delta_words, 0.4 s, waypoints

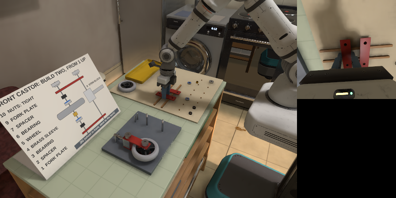R 83 625 892, 0 100 0, 51 0 86, 29. Camera 1453, 0 59 81, 100 1 0

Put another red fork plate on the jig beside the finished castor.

R left 3 up 55 near 11 tipaway 0 close 11
